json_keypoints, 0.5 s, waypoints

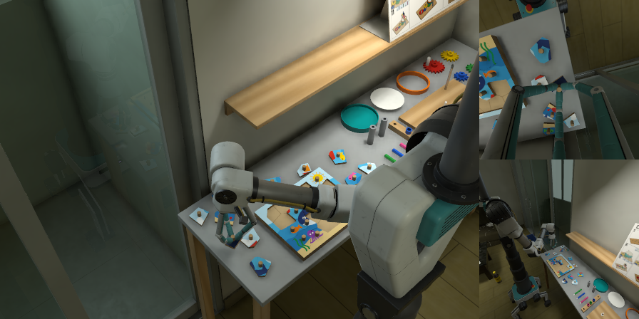R 456 30 67, 0 0 -100, 71 70 0, 7, tips 0 -10 199, 9 5 199, -8 5 199. Base. Camera -224 515 1262, 54 -41 -73, -64 -77 -4
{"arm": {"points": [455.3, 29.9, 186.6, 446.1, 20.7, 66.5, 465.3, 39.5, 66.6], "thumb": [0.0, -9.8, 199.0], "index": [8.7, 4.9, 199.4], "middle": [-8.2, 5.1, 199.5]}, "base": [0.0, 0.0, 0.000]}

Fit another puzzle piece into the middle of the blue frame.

{"arm": {"points": [427.5, -50.5, 186.6, 429.9, -60.4, 66.6, 425.6, -40.8, 66.6], "thumb": [0.0, -0.3, 195.9], "index": [-4.2, -3.0, 194.1], "middle": [5.5, -2.9, 193.6]}, "base": [0.0, 0.4, 0.000]}
